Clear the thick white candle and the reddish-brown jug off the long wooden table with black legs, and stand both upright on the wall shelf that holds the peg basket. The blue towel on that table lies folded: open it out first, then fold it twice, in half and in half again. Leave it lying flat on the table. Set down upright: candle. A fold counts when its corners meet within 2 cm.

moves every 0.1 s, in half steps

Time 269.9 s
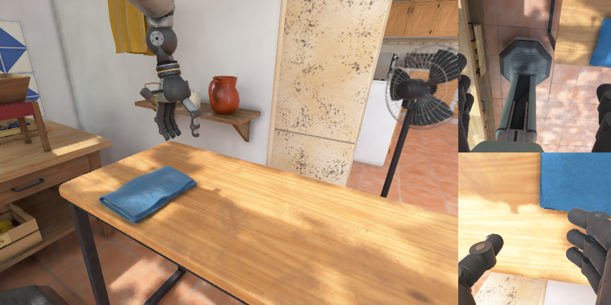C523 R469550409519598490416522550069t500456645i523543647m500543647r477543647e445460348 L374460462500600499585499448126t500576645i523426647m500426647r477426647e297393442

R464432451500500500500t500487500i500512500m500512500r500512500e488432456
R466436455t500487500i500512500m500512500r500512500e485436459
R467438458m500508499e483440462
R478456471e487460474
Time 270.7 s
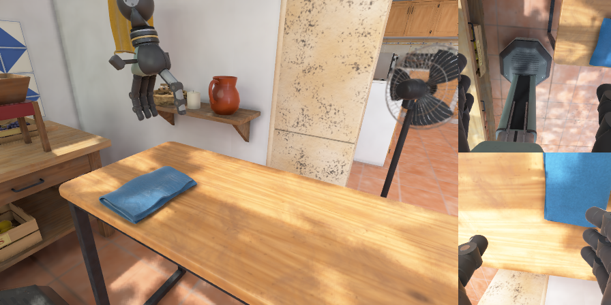C523 R461535397519598490416522550099t500441645i523558646m500558646r477558647e441444336 L374460462500600499585499448126t500576645i523426647m500426647r477426647e298393442

hold
R497496498
hold
hold
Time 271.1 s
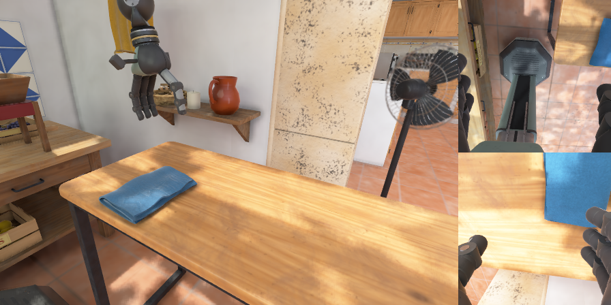C523 R461535397519598490416522550100t500440645i523558646m500558646r477558647e441444336 L374460462500600499585499448126t500576645i523426647m500426647r477426647e297393442

hold
hold
hold
hold
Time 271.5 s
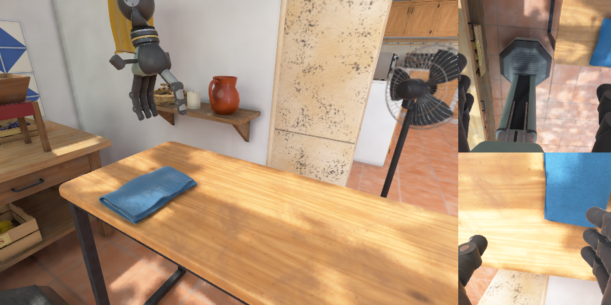C523 R461535397519598490416522550100t500440645i523558646m500558646r477558647e441444336 L374460462500600499585499448126t500576645i523426647m500426647r477426647e297393442

hold
hold
hold
hold
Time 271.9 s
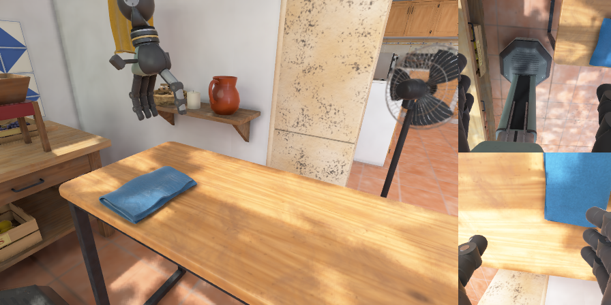C523 R461535397519598490416522550100t500440645i523558646m500558646r477558647e441444336 L374460462500600499585499448126t500576645i523426647m500426647r477426647e297393442

done
